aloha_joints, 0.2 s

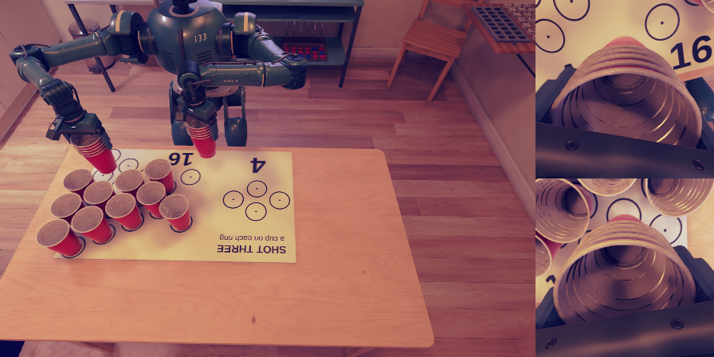R joints 98 56 -86 102 -83 99 -133, 455 -270 238, 0 0 -100, 0 -100 0, 94. L joints 102 30 -85 106 103 -98 47, 405 81 262, -1 1 -100, -51 -86 0, 93. Torso joints 334. Base. Camera 1108 296 975, -58 0 -81, -1 100 1
[1.776, 0.519, -1.485, 1.849, 1.801, -1.707, 0.817, 0.85, 1.704, 0.971, -1.499, 1.782, -1.454, 1.733, -2.321, 0.85, 0.334, 0.000, 0.000, 0.000]

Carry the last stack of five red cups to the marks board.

[1.768, 0.430, -1.480, 1.797, 1.794, -1.695, 0.829, 0.83, 1.671, 0.983, -1.509, 1.802, -1.486, 1.693, -2.310, 0.84, 0.334, 0.000, 0.000, 0.000]
